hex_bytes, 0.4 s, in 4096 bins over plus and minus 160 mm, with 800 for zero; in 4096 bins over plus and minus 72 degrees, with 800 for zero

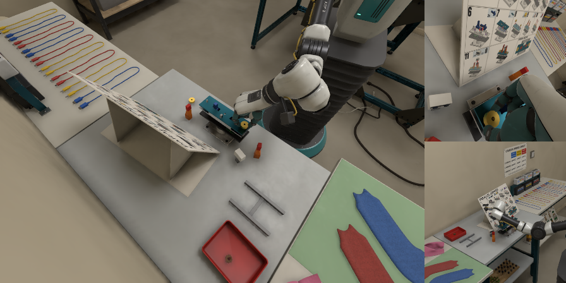R 116 519 364, 6 100 2, -99 5 16, 10, tips 14 29 124, 16 64 125, 6 44 65, -9 41 58, -21 40 52. Base. Camera 630, 2 87 50, 100 -2 0

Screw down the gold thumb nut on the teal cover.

7FA7FA805804802483D5B7FD7948127FB85C80D801800815800800800800800800800800800
